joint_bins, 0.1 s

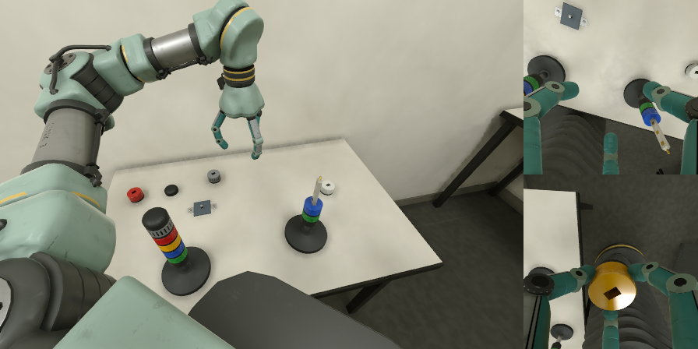R joints 100 56 -73 113 -131 143 -8, 417 -293 1098, 0 0 -100, -97 -23 0, 43, tips 0 -28 146, 26 15 146, -27 16 146. L joints 100 52 -81 107 -127 131 9, 461 279 1065, 0 -1 -100, 100 0 0, 80, tips 0 49 146, 42 -24 147, -41 -24 147. Torso joints 358. Base. Head 28 45. Camera 97 37 1394, 62 33 -71, 47 -88 0

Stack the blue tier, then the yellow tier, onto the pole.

126 122 130 127 127 128 139 50 128 128 128 128 128 128 128 128 128 131 136 125 128 128 128 117 145 128 128 128 128 128 128 128 128 128 128 128 128 128 128 128
